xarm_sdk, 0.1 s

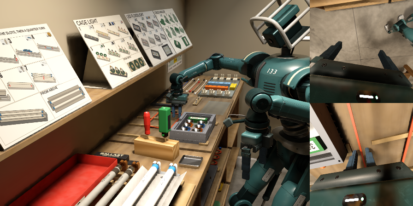R 421 -408 44, 0 -1 -100, 87 -49 1, 24. L 406 517 183, -1 0 -100, -75 -66 0, 110. Base. Camera 854 1396 675, -16 -94 -29, -98 18 -2
right.set_servo_cartesian([421.3, -407.8, 44.1, 179.7, 0.5, 60.5])
right.set_gripper_position(184)
left.set_servo_cartesian([405.9, 517.0, 183.2, 179.9, 0.3, -48.6])
left.set_gripper_position(850)
base.move(0.0, 0.0, 0.0)

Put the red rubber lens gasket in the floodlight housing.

right.set_servo_cartesian([431.2, -390.4, 44.1, 179.6, 0.5, 60.4])
left.set_servo_cartesian([405.6, 517.0, 182.7, 179.8, 0.3, -48.6])
base.move(-0.1, 0.0, 0.0)
